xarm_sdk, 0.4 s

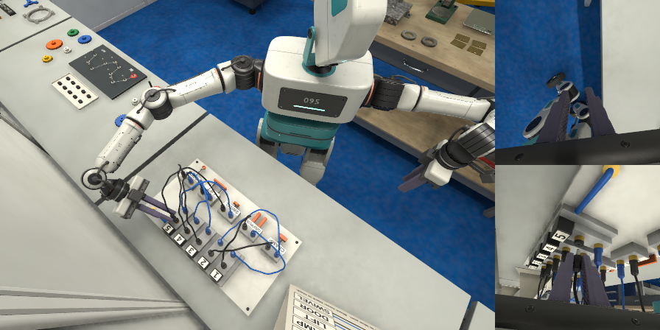R 530 -395 943, 5 73 -68, -100 8 0, 14. L 307 339 1057, -4 -8 -100, 91 -42 0, 27. Base. Camera 738 -84 1767, -48 -10 -87, -21 98 0
right.set_servo_cartesian([530.0, -394.7, 942.6, 179.6, 47.0, -94.6])
right.set_gripper_position(96)
left.set_servo_cartesian([307.4, 339.1, 1056.6, -179.9, 5.0, 65.0])
left.set_gripper_position(182)
base.move(0.0, 0.0, 0.0)

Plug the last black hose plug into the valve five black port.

right.set_servo_cartesian([530.5, -394.2, 939.6, 179.7, 46.9, -94.6])
right.set_gripper_position(3)
left.set_servo_cartesian([307.3, 339.2, 1056.6, -179.9, 5.0, 65.0])
